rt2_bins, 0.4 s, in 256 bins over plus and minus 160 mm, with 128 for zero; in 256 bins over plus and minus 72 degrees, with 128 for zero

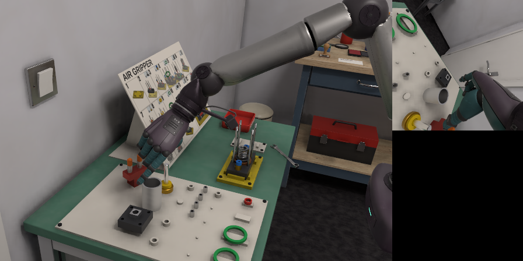R 654 220 116, 46 -1 -89, 0 100 -1, 71, tips 15 -12 123, 15 106 124, 6 43 75, -10 40 66, -22 39 59. Base. Camera 344 881 588, 27 -85 -46, -94 -33 6

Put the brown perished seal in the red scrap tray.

0 117 113 137 121 131 118 120 128 141 129 128 116 129 128 128 127 128 128 128 128 128 128 128 128 128
